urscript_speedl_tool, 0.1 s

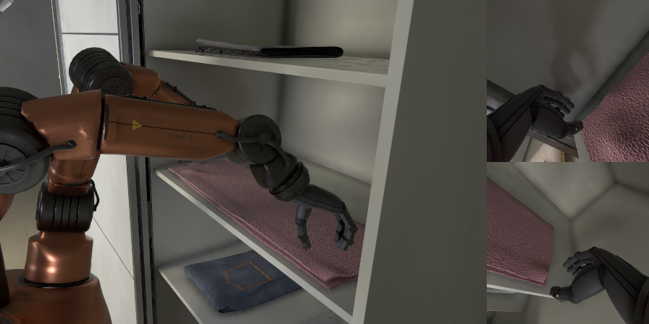R 140 307 553, 12 99 2, 98 -13 12, 40, tips 13 13 105, 18 66 105, 4 66 106, -10 66 102. L -192 340 1120, -18 93 31, 47 36 -80, 25, tips 13 -20 104, 18 -58 105, 4 -57 106, -11 -58 102. Camera 1373, 1 30 95, 100 -3 0

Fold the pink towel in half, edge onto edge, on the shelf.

speedl(in_tool([0.000, 0.000, 0.000, 0.00, 0.00, 0.00]), a=5) # right
rq_move(132) # right
set_thumb([0.000, 0.000, 0.000]) # right
set_index([0.000, 0.000, 0.000]) # right
set_middle([0.000, 0.000, 0.000]) # right
set_ring([0.000, 0.000, 0.000]) # right
speedl(in_tool([-0.068, 0.026, -0.026, 0.03, -0.27, 0.15]), a=5) # left
rq_move(178) # left
set_thumb([0.000, 0.000, 0.000]) # left
set_index([0.000, 0.000, 0.000]) # left
set_middle([0.000, -0.009, 0.000]) # left
set_ring([0.000, -0.012, 0.000]) # left
